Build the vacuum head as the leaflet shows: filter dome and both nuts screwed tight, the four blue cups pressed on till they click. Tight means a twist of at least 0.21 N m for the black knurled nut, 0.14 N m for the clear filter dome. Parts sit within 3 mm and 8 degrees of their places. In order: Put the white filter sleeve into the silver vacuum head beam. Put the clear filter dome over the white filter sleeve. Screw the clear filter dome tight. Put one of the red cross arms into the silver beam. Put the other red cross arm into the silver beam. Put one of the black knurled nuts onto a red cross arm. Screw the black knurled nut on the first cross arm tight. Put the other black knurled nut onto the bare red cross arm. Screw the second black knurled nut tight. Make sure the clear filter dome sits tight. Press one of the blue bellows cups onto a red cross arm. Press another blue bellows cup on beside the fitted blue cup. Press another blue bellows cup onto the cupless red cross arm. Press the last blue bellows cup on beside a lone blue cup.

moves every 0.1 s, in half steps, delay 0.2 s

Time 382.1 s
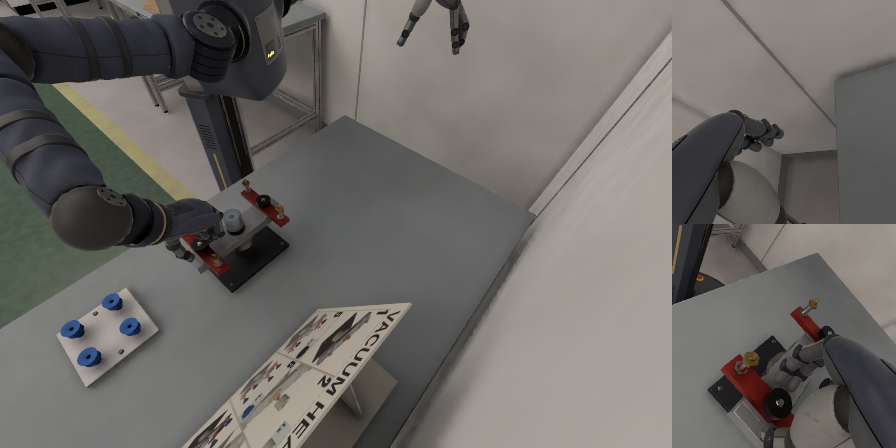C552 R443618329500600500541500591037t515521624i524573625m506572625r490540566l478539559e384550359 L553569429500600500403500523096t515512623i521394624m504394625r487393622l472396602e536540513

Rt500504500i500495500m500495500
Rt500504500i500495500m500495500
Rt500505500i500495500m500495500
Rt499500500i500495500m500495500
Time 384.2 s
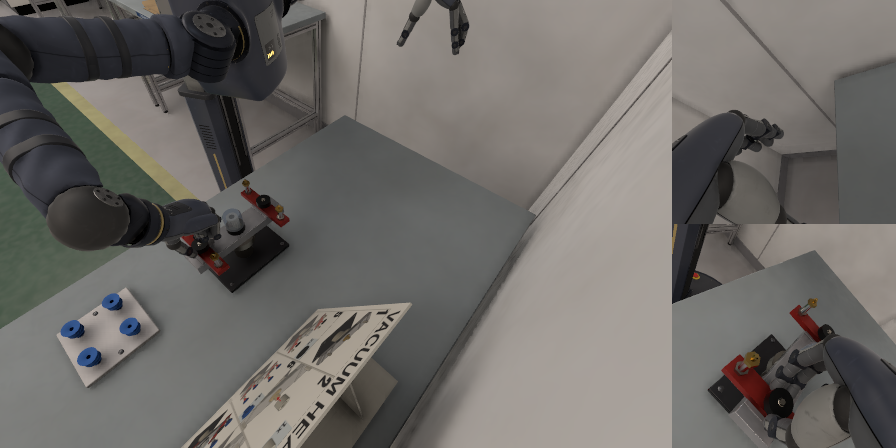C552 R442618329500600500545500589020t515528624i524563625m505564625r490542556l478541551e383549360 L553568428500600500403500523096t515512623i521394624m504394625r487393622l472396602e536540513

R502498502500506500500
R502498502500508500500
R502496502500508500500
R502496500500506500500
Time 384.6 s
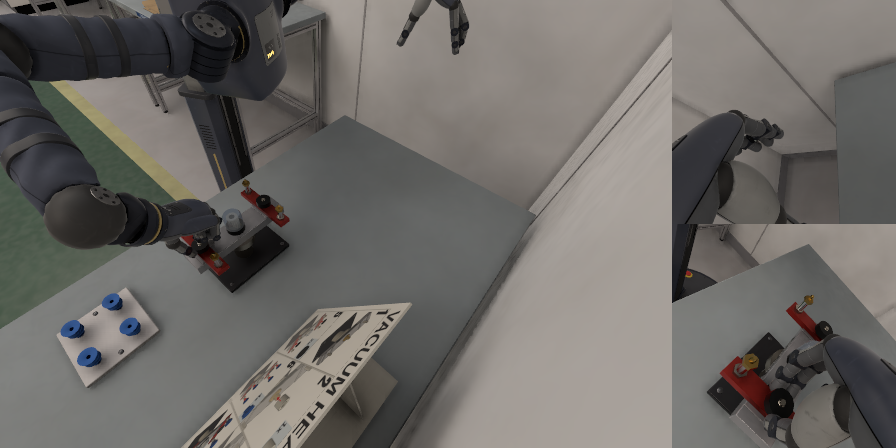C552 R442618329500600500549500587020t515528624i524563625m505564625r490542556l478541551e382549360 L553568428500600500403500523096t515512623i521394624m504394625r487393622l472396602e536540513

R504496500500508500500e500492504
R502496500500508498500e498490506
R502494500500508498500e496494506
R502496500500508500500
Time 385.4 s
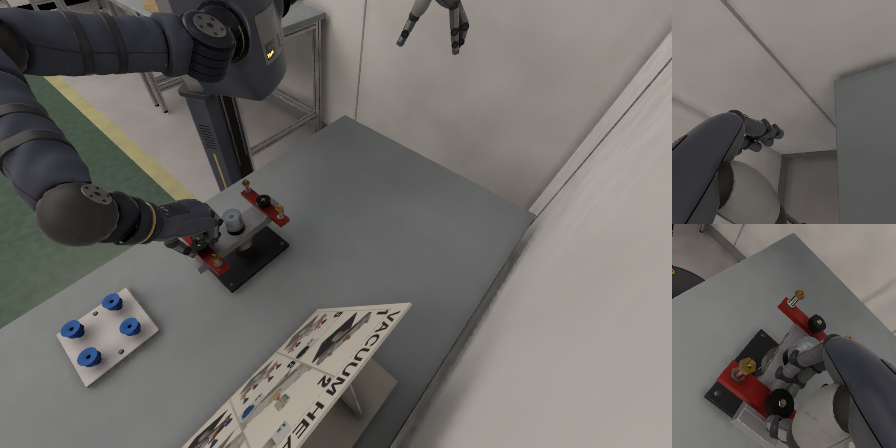C552 R442618329500600501558500581020t513528624i524562625m505564625r490542556l478541551e381547362 L553568429500600500403500523096t515512623i521394624m504394625r487393622l472396602e536540513

R504496500498508500500
R502496500500508498500
R502496500500508498500
hold
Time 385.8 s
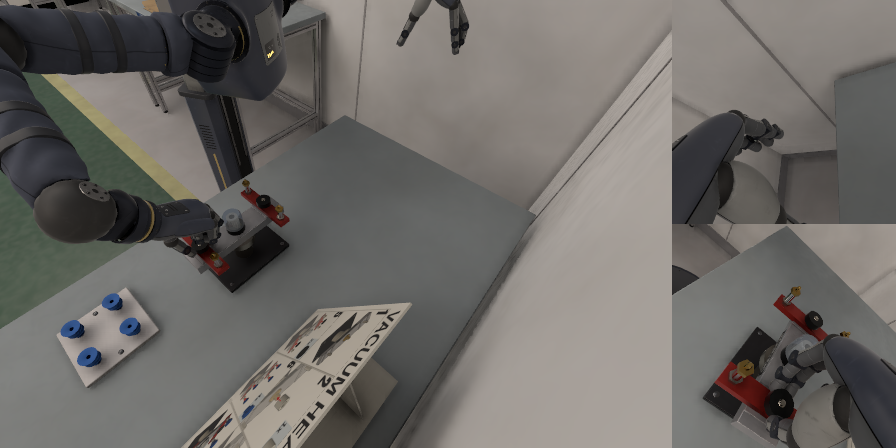C552 R442618329500600500562500578020t512528624i525562625m507565625r490543556l478542551e381547363 L553568429500600500403500523096t515512623i521394624m504394625r487393622l472396602e536540513

R504496500500504500500t510533486
R504496500500504500500
hold
R504496500500504500500t511534486
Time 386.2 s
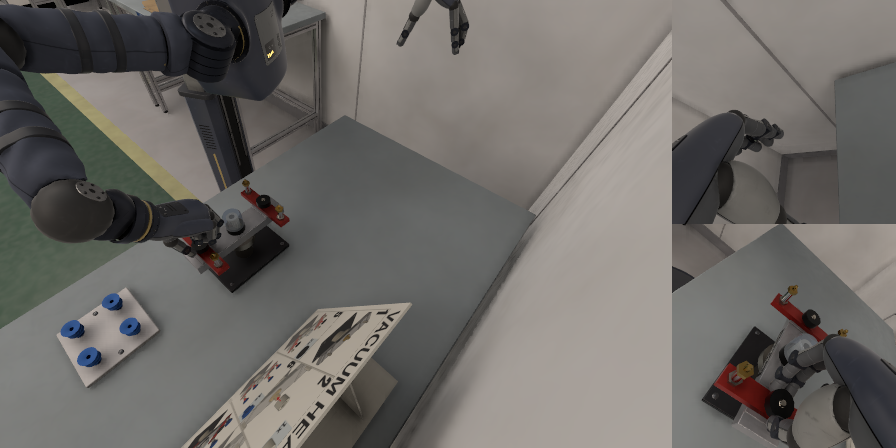C552 R442618329500600500564500577020t512529624i525562625m507565625r490543556l478542551e380547363 L553568429500600500403500523096t515512623i521394624m504394625r487393622l472396602e536540513

hold
R504496500498504500500
R502496500498506500500t512534485m499482491
hold
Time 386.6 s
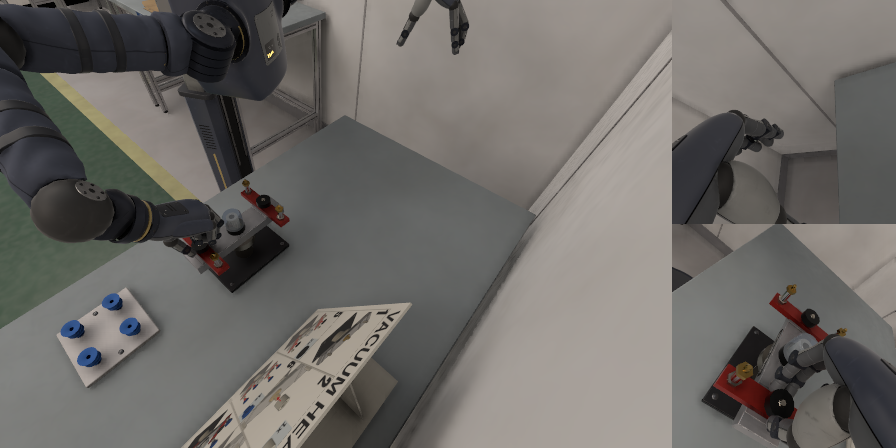C552 R442618329500600500565500576020t512528624i525562625m507565625r490543556l478542551e380547363 L553568429500600500403500523096t515512623i521394624m504394625r487393622l472396602e536540513

R502496500500504498500
hold
R502496502500504500500t512534485i496485494
hold
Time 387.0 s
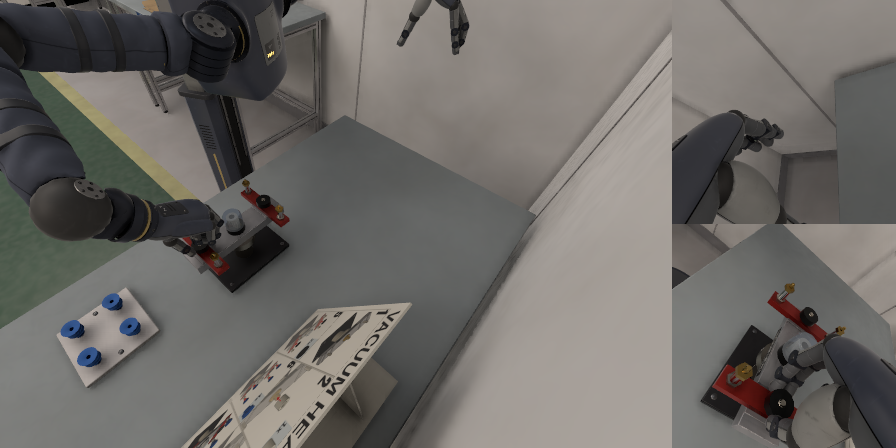C552 R442618329500600500566500575020t513529624i525562625m508565625r490543556l478542551e380547364 L553568428500600500403500523096t515512623i521394624m504394625r487393622l472396602e536540513

R504496500500504500500
Rt513534485
R502496500500506500500
hold
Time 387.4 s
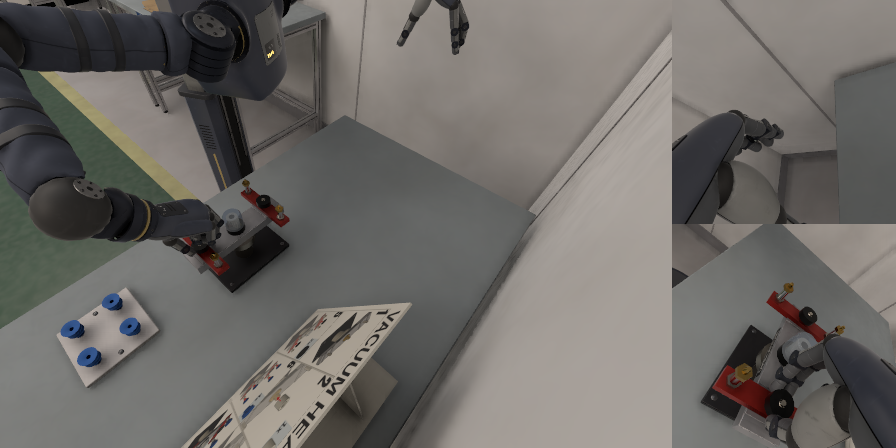C552 R442618329500600500567500574020t514529624i524562625m508565625r490543556l478542551e379546364 L553568429500600500403500523096t515512623i521394624m504394625r487393622l472396602e536540513

hold
R500500502500500500500
hold
R502498500
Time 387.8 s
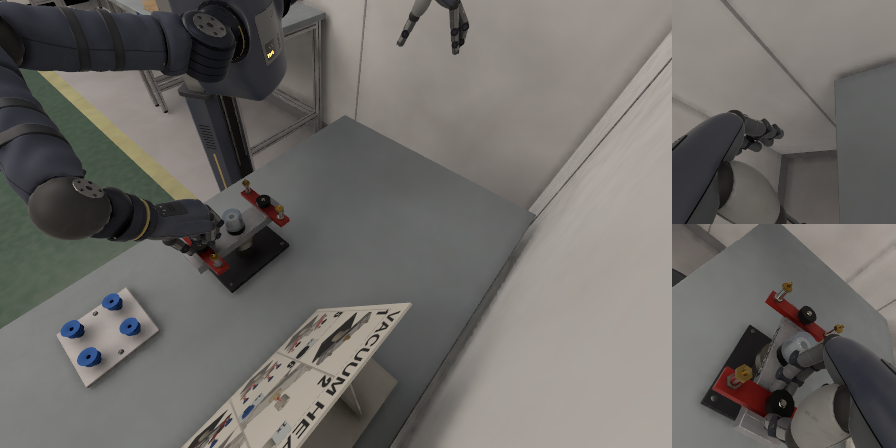C552 R442618329500600500568500573020t515529624i524562625m508565625r490543556l478542551e379546364 L553568429500600500403500523096t515512623i521394624m504394625r487393622l472396602e536540513

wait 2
Rt509526491i498489497m498486494
Rt503509498i499496499m499495498
Rt500499500i500501500m500501500
Rt500498500i500502500m501502500
Rt501497500i500504500m501503500
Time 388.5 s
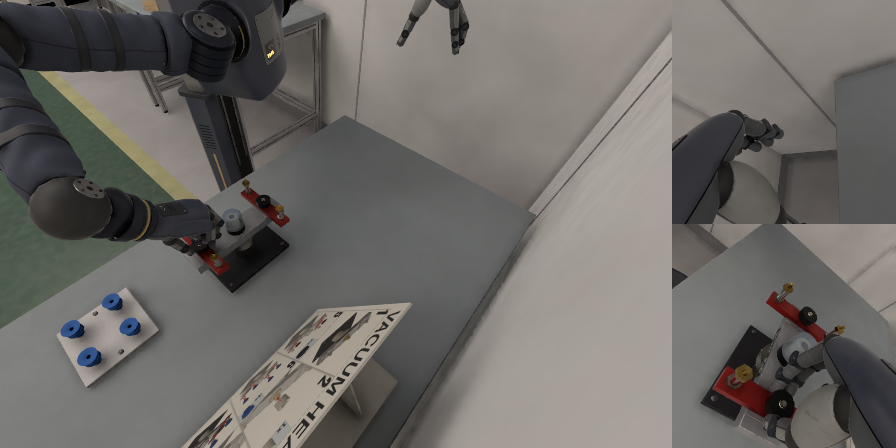C552 R442618329500600500568500574022t515527624i524562625m507566625r490543556l478542551e379546364 L553568429500600500403500523096t515512623i521394624m504394625r487393622l472396602e536540513

R500500500t501497500i500504500m500504500
Rt501490500i500513500m499510500r500499502l500498503
Rt500492500i500510500m499508500r500498506l501497505
Rm499505500r500499505l501497505
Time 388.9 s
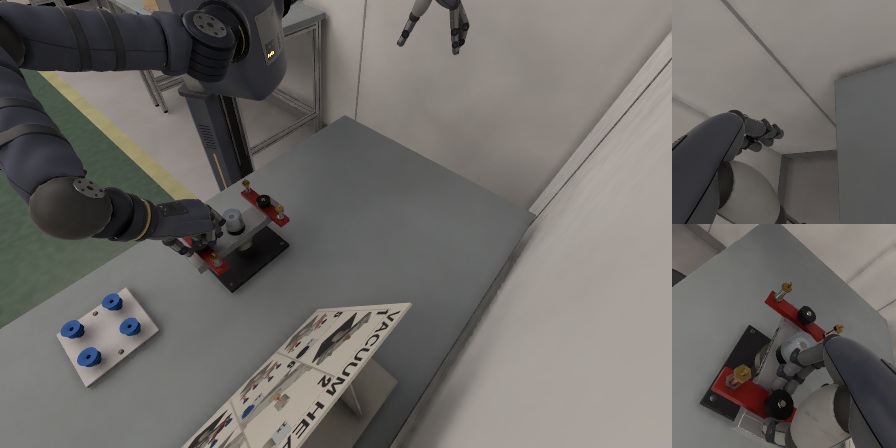C552 R442618329500600500568500573032t516522625i524569625m508571625r490542556l478542551e379546364 L553569429500600500403500523096t515512623i521394624m504394625r487393622l472396602e536540513

Rt499499500r500499503l501499505
Rm499500500r500500502
Rr500500502l500500503
Rr500500502
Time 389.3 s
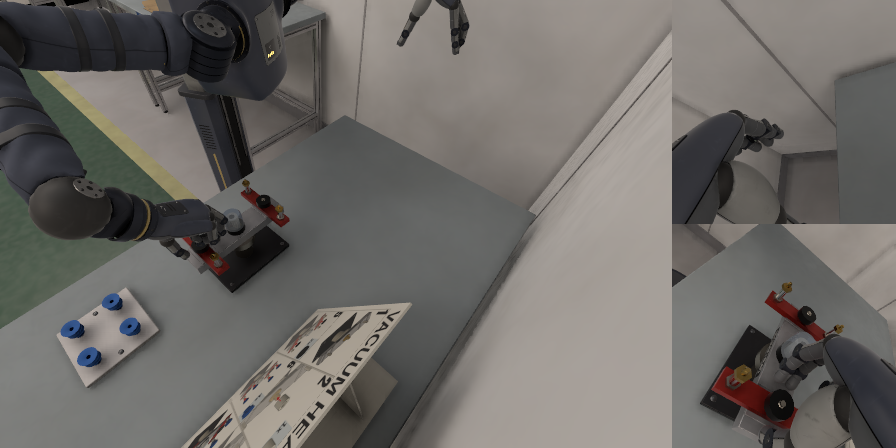C552 R442618329500600500568500573044t515517625i524576625m507576625r490541562l479539557e379546364 L553569429500600500403500523096t515512623i521394624m504394625r487393622l472396602e536540513

Rr500500502
Rr500500502
Rr500500502
hold
hold
R498500500
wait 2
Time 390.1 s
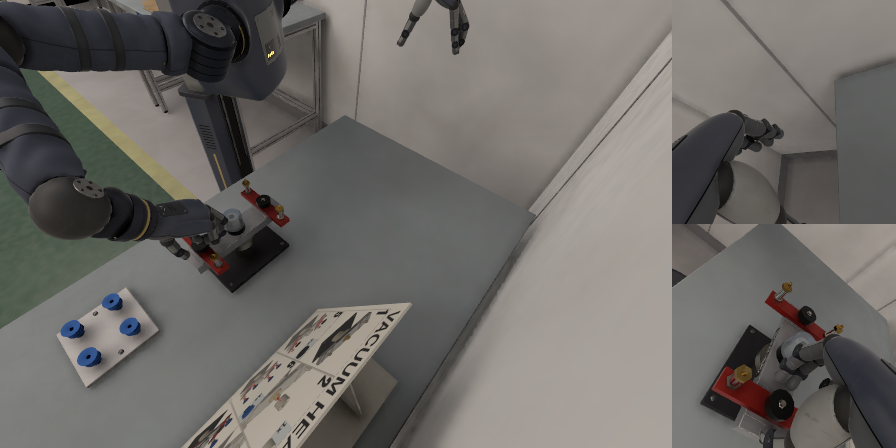C552 R442618329500600500568500573044t515517625i524576625m506576625r490541566l478539559e379546364 L553569429500600500403500523096t515512623i521394624m504394625r487393622l472396602e536540513

hold
R500490500
R500480500
R500470502500498500500
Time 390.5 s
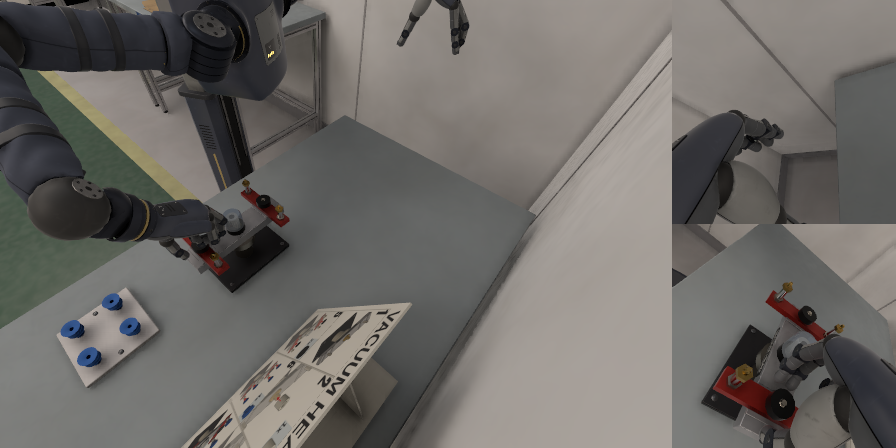C552 R442617329500600500568500573044t515517625i524576625m506576625r490541566l478539559e379546364 L553569429500600500403500523096t515512623i521394624m504394625r487393622l472396602e536540513

R500464504500496500500t500499500i500502500m500502500
R502458502
R504458504500498500500t500496500i500504500m500504500
R515474519500496500500t500495500i500504500m500504500
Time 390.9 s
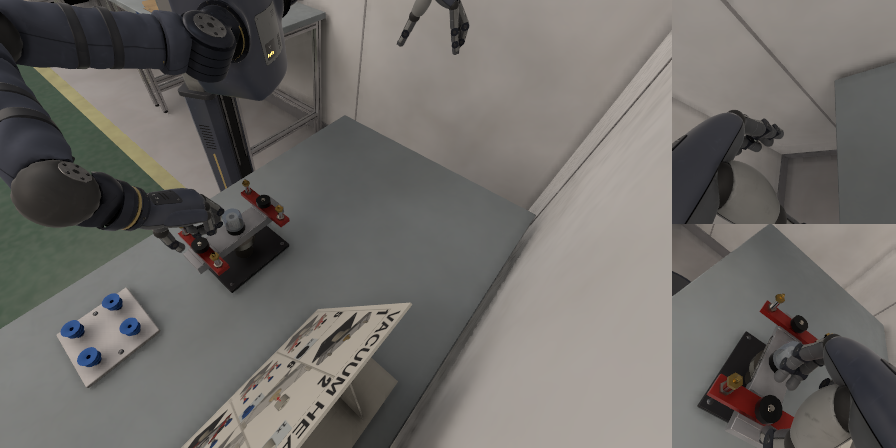C552 R442609330500600500567500574045t515517625i524577625m506577625r490541566l478539559e379545366 L553569429500600500403500523096t515512623i521394624m504394625r487393622l472396602e536540513

R528490532t500496500
R535496537500498500500e494518498
R535498537500496500500
R535498537
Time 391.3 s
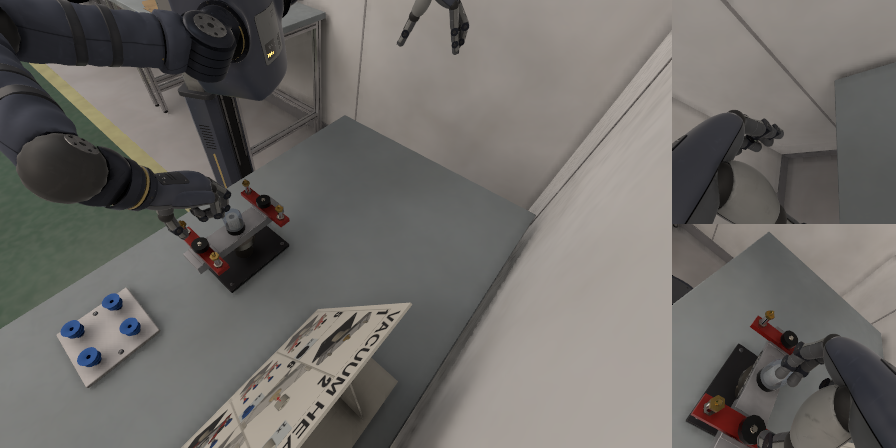C552 R447606335500600500566500576054t515512625i524581625m506581625r490541566l478539559e378545366 L553569429500600500403500523096t515512623i521394624m504394625r487393622l472396602e536540513

R535500535500498498500
R526508526
R515516515
R506520506
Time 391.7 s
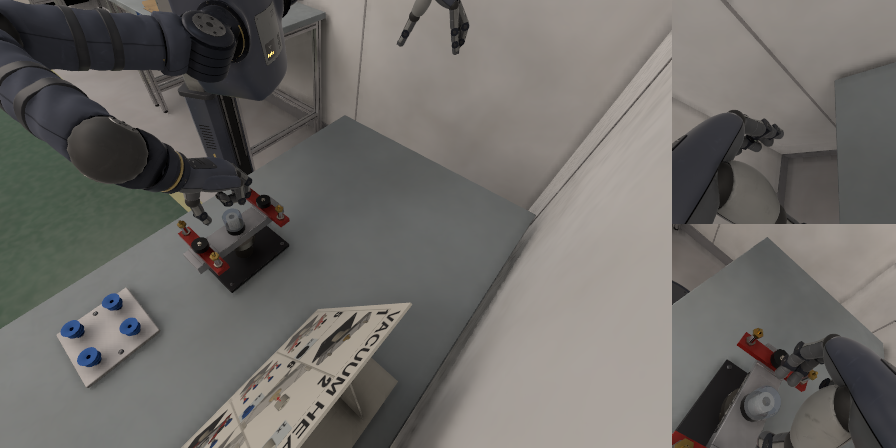C552 R455606342500600500564500577054t515512625i524581625m506581625r490541566l478539559e378546365 L553569429500600500403500523096t515512623i521394624m504394625r487393622l472396602e536540513

R502516502
R500508502
hold
R500500500
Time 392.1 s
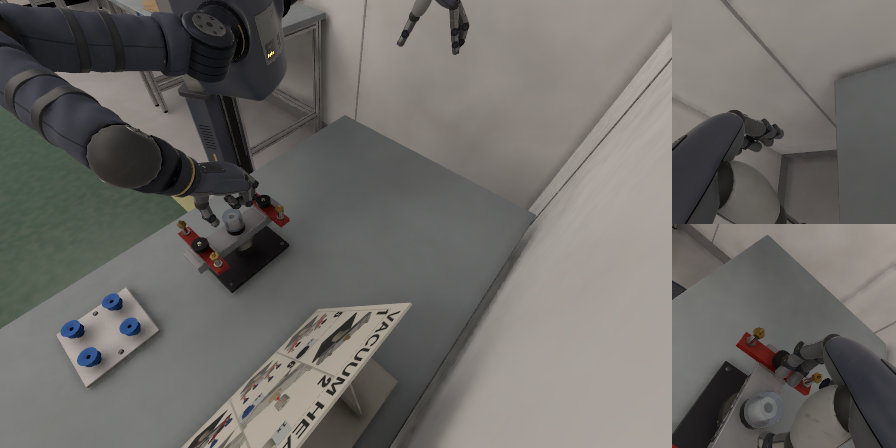C552 R455610343500600500564500577054t515512625i524581625m506581625r490541566l478539559e379547365 L553569429500600500403500523096t515512623i521394624m504394625r487393622l472396602e536540513

R500500500
hold
R500504500
R500508502
R500510502
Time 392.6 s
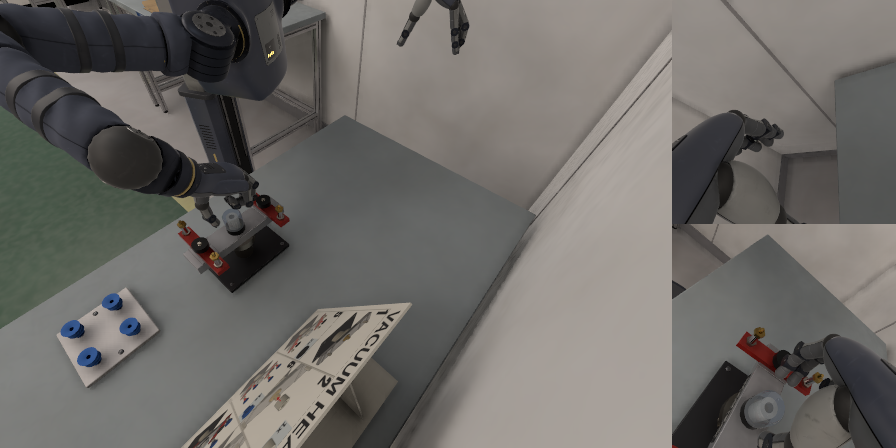C552 R455610343500600500564500577054t515512625i524581625m506581625r490541566l478539559e379547364 L553569429500600500403500523096t515512623i521394624m504394625r487393622l472396602e536540513

R498510500
R498510498
R500510498
R500510500
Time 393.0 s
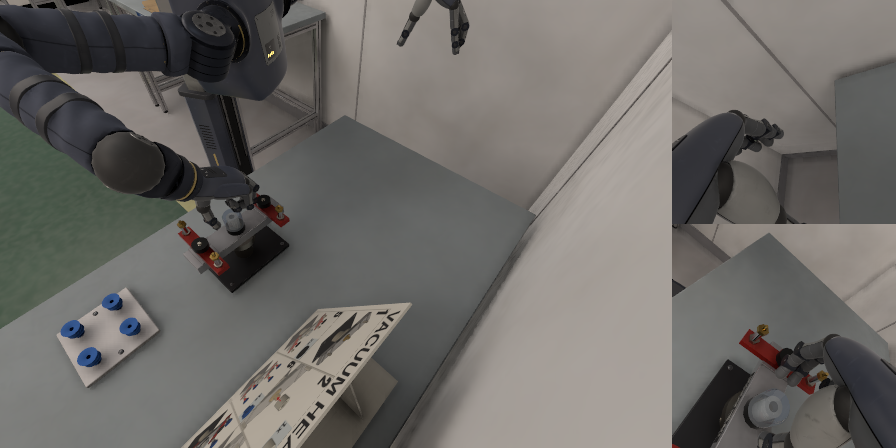C552 R455612343500600500564500577054t515512625i524581625m506581625r490541566l478539559e379548364 L553569429500600500403500523096t515512623i521394624m504394625r487393622l472396602e536540513

R500510500
hold
R500502500
R500502500
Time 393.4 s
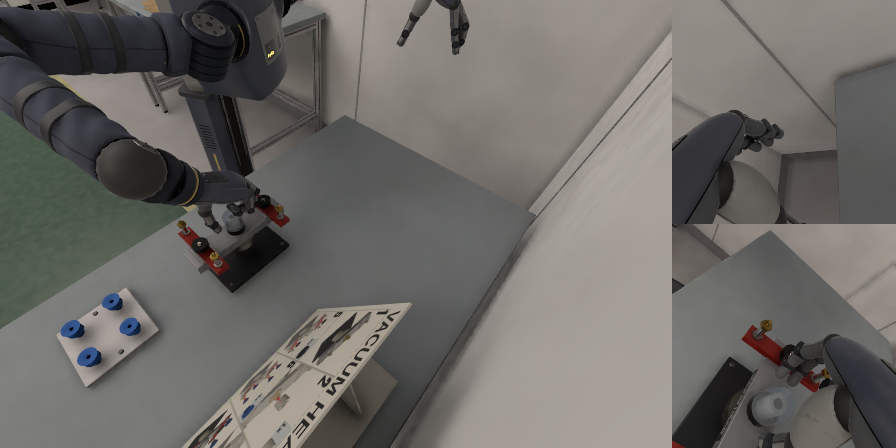C552 R455614343500600500564500577054t515512625i524581625m506581625r490541566l478539559e379548364 L553569429500600500403500523096t515512623i521394624m504394625r487393622l472396602e536540513

R500504502
hold
R498502500
hold
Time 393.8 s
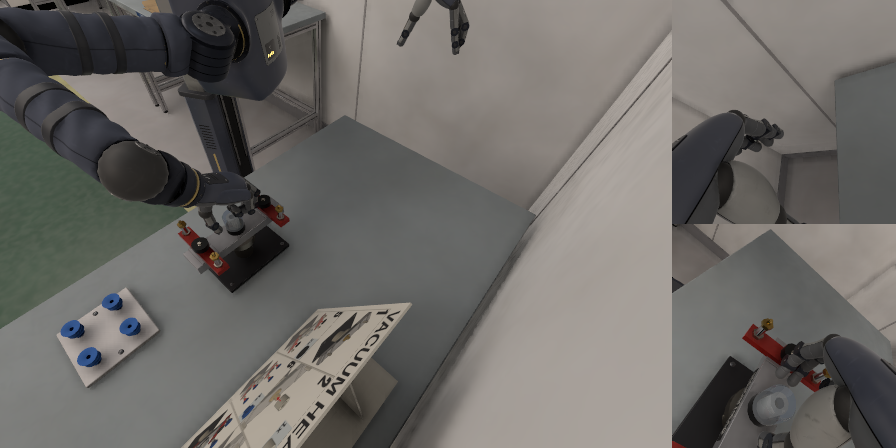C552 R455615343500600500564500577054t515512625i524581625m506581625r490541566l478539559e379548364 L553569429500600500403500523096t515512623i521394624m504394625r487393622l472396602e536540513

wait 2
Rt500506500i500495500m500495500
R500500502
Rt500506500i500495500m500495500
Rt500505500i500495500m500495500
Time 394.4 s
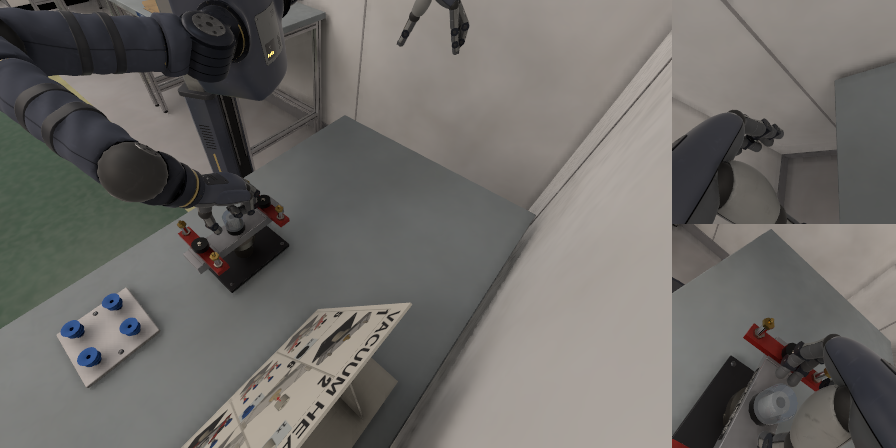C552 R455615343500600500564500577049t515515625i524579625m506579625r490541566l478539559e379548364 L553569429500600500403500523096t515512623i521394624m504394625r487393622l472396602e536540513

Rt500504500i500495500m500495500
Rt500504500i500495500m500495500
Rt500505500i500495500m500495500
Rt500505500i500496500m500495500
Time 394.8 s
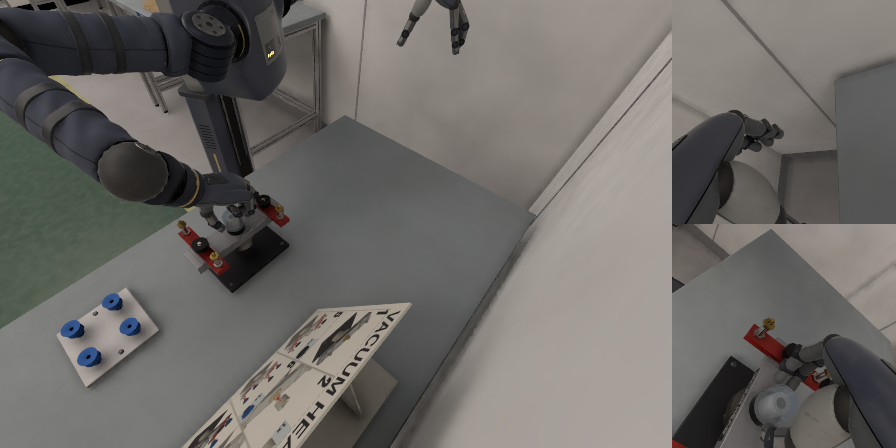C552 R455615343500600500564500577037t515521625i524572625m506573625r490541566l478539559e379548364 L553569429500600500403500523096t515512623i521394624m504394625r487393622l472396602e536540513

Rt500502500i500495500m500495500
Ri499500500m500499500
Rt501511497i499496499m500496498r500500499
Rt502521495i499492498m500492497r500500497l501500497
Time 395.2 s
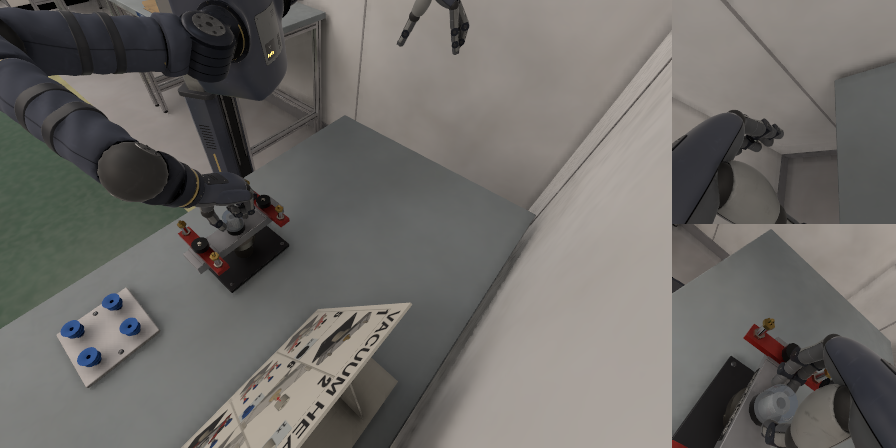C552 R455615343500600500564500577031t515522625i524569625m506568626r490541566l478539559e379548364 L553569429500600500403500523096t515512623i521394624m504394625r487393622l472396602e536540513

Rt502526492i499489497m500489496
Rm499489496r500500497
R502500502t502525492i498487496m499488495r500500497l501501498
Rl501501498
Ri498488497m500488496r500500497l500501498
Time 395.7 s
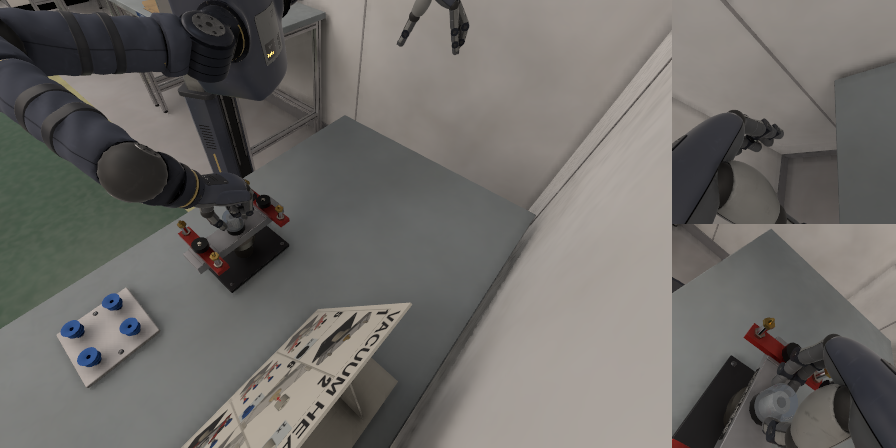C552 R455615343500600500564500577027t515525624i524567625m506567625r490541561l479540555e379548364 L553568429500600500403500523096t515512623i521394624m504394625r487393622l472396602e536540513

Rl500500498
Rr500501497l500500498
hold
Rr500501498l500501498
hold
Rr500501498
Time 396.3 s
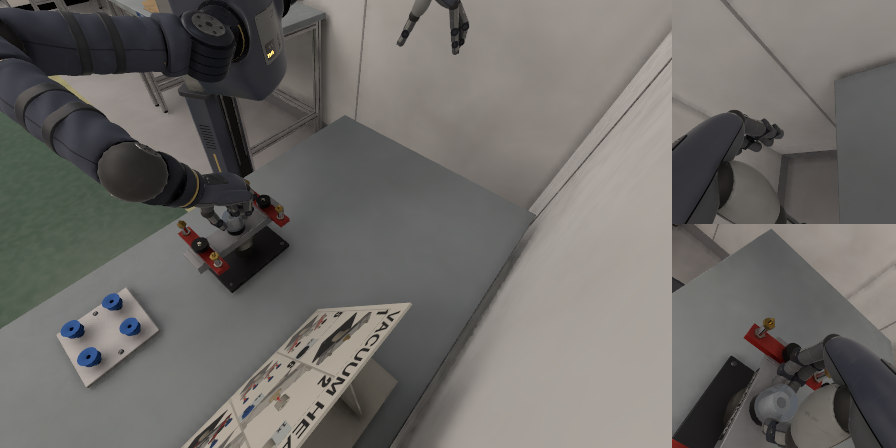C552 R455615343500600500564500577027t515525624i524567625m506567625r490542557l478541552e379548364 L553568429500600500403500523096t515512623i521394624m504394625r487393622l472396602e536540513

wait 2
R502500502500502500500
R500500502500504500500
R500500502500506500500
R502500500500506500500
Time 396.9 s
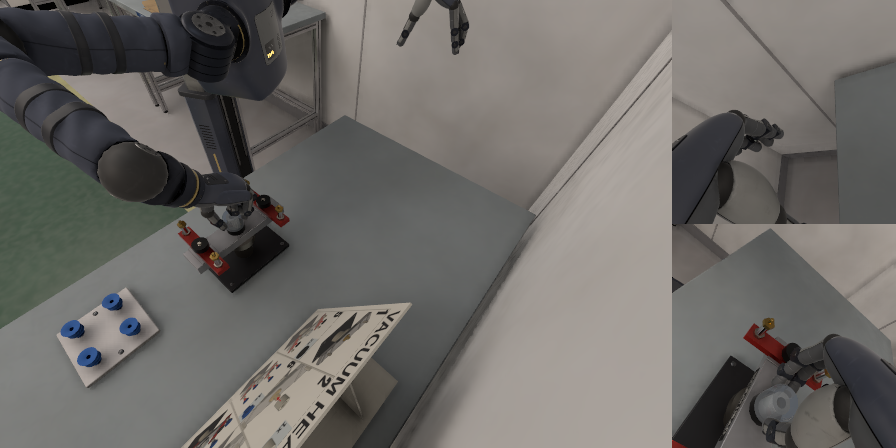C552 R455615343500600500565500576027t515525624i524567625m506567625r490542556l478541551e379548364 L553568429500600500403500523096t515512623i521394624m504394625r487393622l472396602e536540513

R502500500500506500500
R500500500500506500500
R502500500500506500500
R502500500500506500500
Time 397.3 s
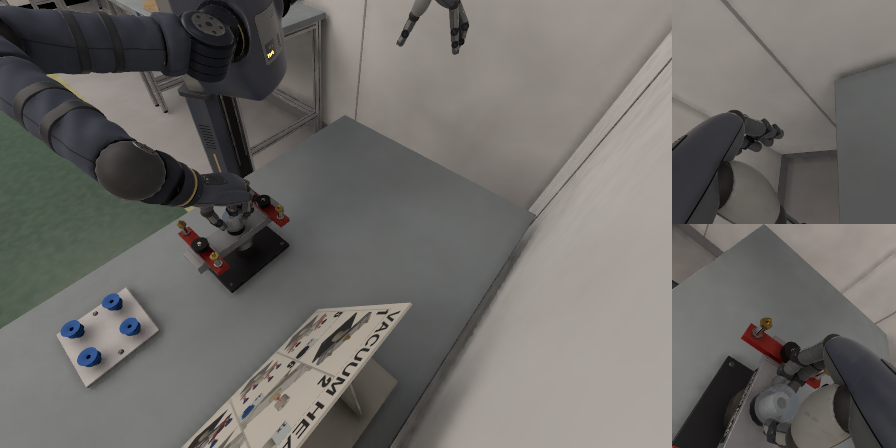C552 R455615343500600500568500573027t514525624i524567625m506567625r490542556l478541551e378548365 L553568429500600500403500523096t515512623i521394624m504394625r487393622l472396602e536540513

R502500500500506500500
R502500500500506500500
hold
R502500500500504500500
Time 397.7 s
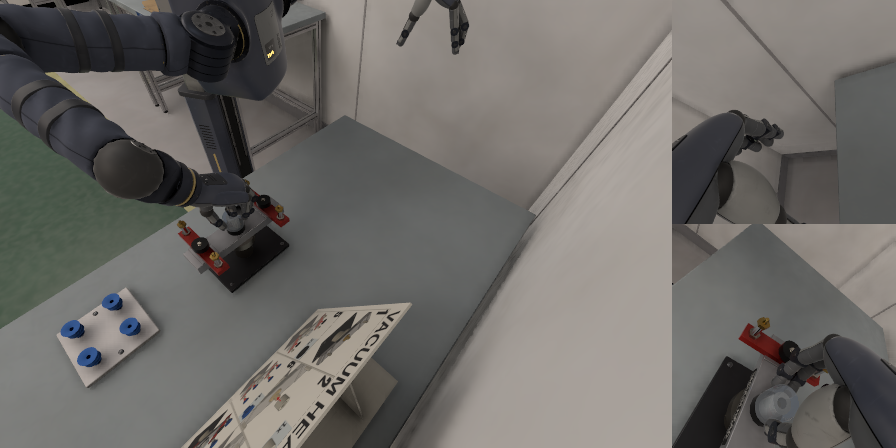C552 R455615343500600500571500570027t513525624i524567625m506567625r490542556l478541551e378547365 L553568429500600500403500523096t515512623i521394624m504394625r487393622l472396602e536540513

hold
Rt506525492r499501500l500501500
R502498500498502500500
R502498500498504500500
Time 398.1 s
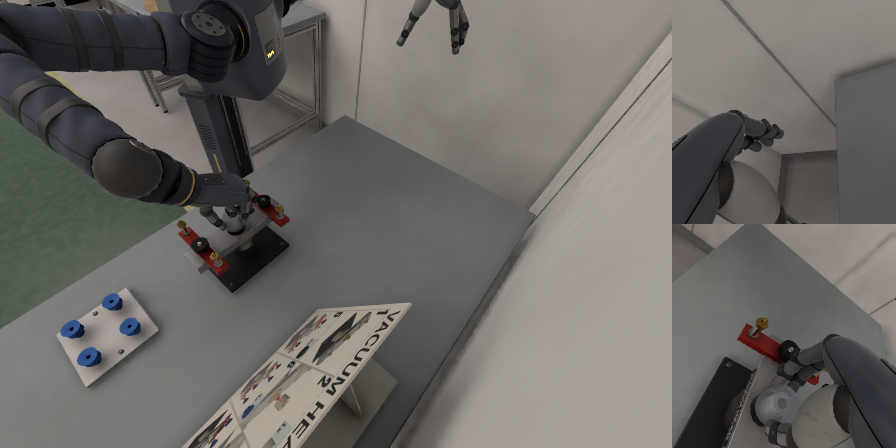C552 R455615343500600501572500569027t512525624i524567625m506567625r490542556l478541551e377547366 L553568429500600500403500523096t515512623i521394624m504394625r487393622l472396602e536540513

hold
Rt507526492
R502500500500504500500
hold
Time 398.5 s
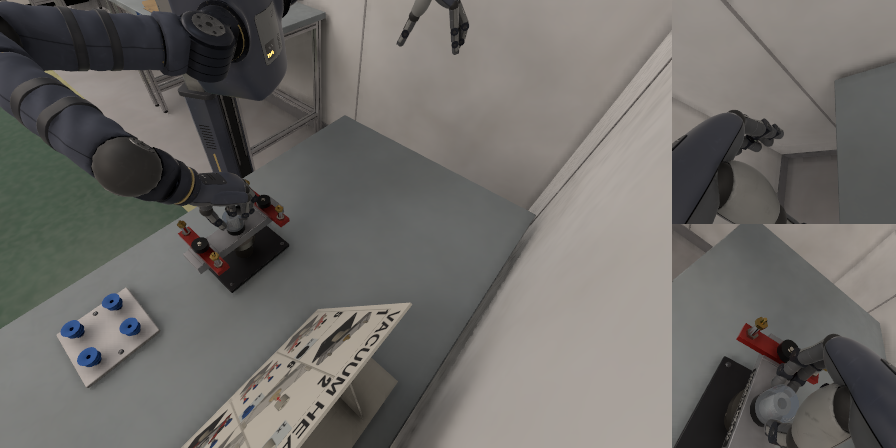C552 R455615343500600500573500568027t512525624i524567625m506567625r490543556l478542551e377547366 L553568429500600500403500523096t515512623i521394624m504394625r487393622l472396602e536540513

hold
R500500500500500500500t508526492
hold
hold
hold
